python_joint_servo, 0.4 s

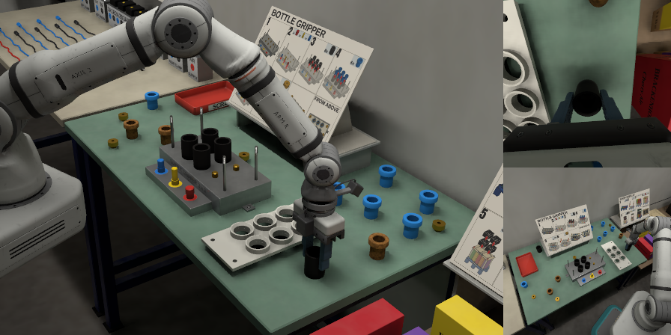R joints 54 59 84 0 37 -35, 418 -499 861, 0 0 -100, -33 -94 0, 43. Torso joints 613. Base. Camera -579 -1070 1731, 70 52 -50, 60 -80 1
arm.servo_j([0.950, 1.027, 1.472, 0.008, 0.642, -0.618])
arm.gripper.move(0.043)
torso.move(0.613)
base.move(0.000, 0.000, 0.000)

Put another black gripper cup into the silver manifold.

arm.servo_j([0.950, 0.980, 1.487, 0.007, 0.673, -0.618])
arm.gripper.move(0.034)
